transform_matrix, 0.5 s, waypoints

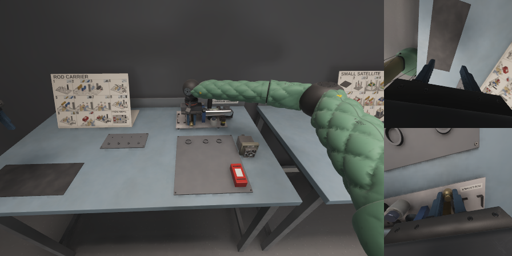R 841 5 28, 0 0 -100, -5 100 0, 23. L 527 638 215, 0 0 -100, 100 6 0, 62. Base. Head 0 38. Camera 147 5 536, 79 0 -62, 0 -100 0
right matrix: -0.999 -0.048 0.001 0.841 -0.048 0.999 -0.002 0.005 0.000 -0.002 -1.000 0.028; gripper: 0.023
left matrix: -0.058 0.998 0.000 0.527 0.998 0.058 -0.004 0.638 -0.004 0.000 -1.000 0.215; gripper: 0.062
base: 0.000 0.000 0.000
head: -0.003 0.658

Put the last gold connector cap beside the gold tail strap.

right matrix: -0.999 -0.048 -0.001 0.841 -0.048 0.999 -0.002 0.005 0.001 -0.002 -1.000 0.025; gripper: 0.000
